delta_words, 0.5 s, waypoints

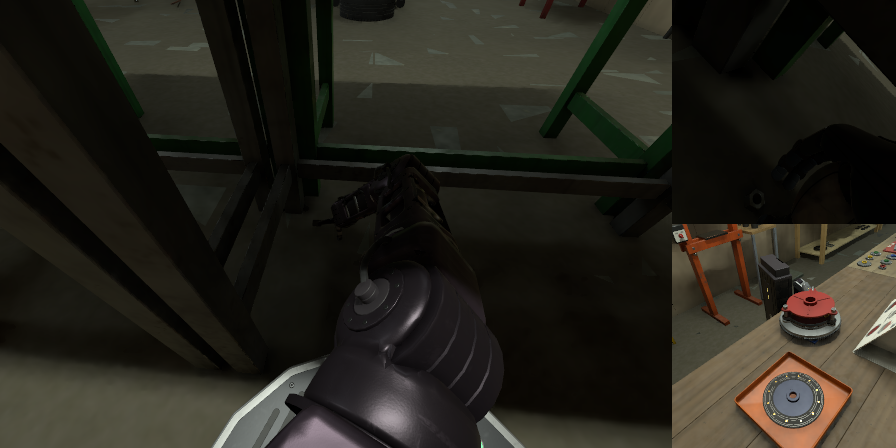R 11 688 589, 0 100 -2, 0 2 100, 29, tips 12 18 104, 20 60 106, 5 60 105, -8 34 56, -18 33 50. Base. Head -62 48. Camera 746, 0 74 67, 100 0 0

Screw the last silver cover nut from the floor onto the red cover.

R left 1 down 45 away 10 ccw 8 open 1t500500500m500501501r500500500l500500499 B500500500 E501500
